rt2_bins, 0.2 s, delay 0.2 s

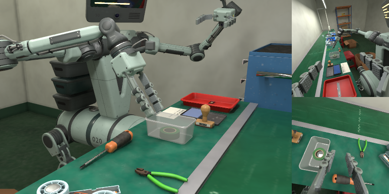R 532 -417 119, 56 1 -83, 0 -100 -1, 37. L 499 116 339, -14 -95 -28, -99 11 9, 116. Camera 870 -1003 335, -50 82 -27, 85 52 1

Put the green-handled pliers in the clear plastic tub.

0 139 96 125 128 113 129 145 128 128 128 128 128 128 0
